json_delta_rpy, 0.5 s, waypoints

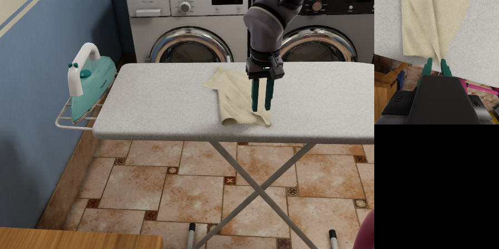R 569 435 930, 3 2 -100, 21 -98 -2, 22. Camera -301 474 1554, 78 14 -62, 12 -99 -8

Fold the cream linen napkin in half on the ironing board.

{"arm": {"position": {"x": 61.2, "y": 72.6, "z": 37.2}, "rotation": {"roll": 2.4, "pitch": -5.8, "yaw": 17.9}, "grip": 0.33}}
